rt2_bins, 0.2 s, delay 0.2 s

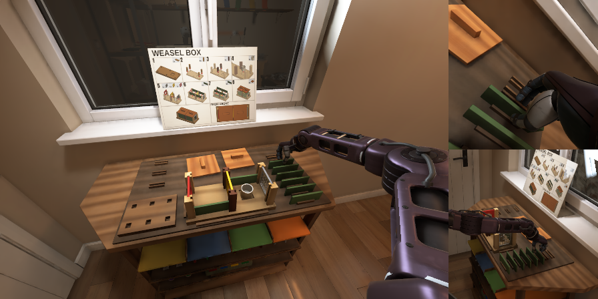R 609 -390 60, 0 0 -100, 100 -2 0, 22, tips 12 22 105, 20 57 106, 5 57 105, -8 34 56, -18 33 50. Base. Head -12 36. Camera 136 -21 509, 79 -17 -59, -21 -98 0

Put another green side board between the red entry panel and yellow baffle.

0 128 128 128 128 127 128 186 128 128 128 128 128 128 128 128 128 128 128 128 128 128 128 128 128 128 128 128
